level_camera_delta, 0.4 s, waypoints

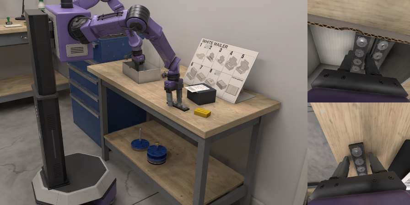R 125 652 1496, 9 99 -11, 75 0 66, 58. L -79 644 1964, 12 99 7, -49 0 87, 38. Base. Camera 670, 1 40 92, 100 -2 0

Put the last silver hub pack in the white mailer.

R500499500501500500469 L500500500501500501515 B500500500
